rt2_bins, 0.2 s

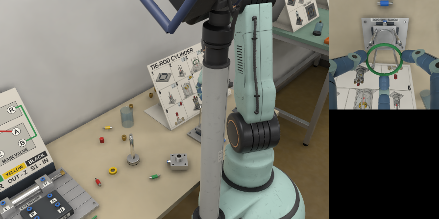R 322 -150 170, 1 0 -100, 37 93 0, 51, tips 0 -38 147, 33 19 147, -21 12 146. Base. Camera -405 609 916, 64 -47 -61, -60 -80 0

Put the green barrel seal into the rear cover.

0 128 129 125 129 129 130 189 128 128 128 128 128 128 128 128 128 128 128 128
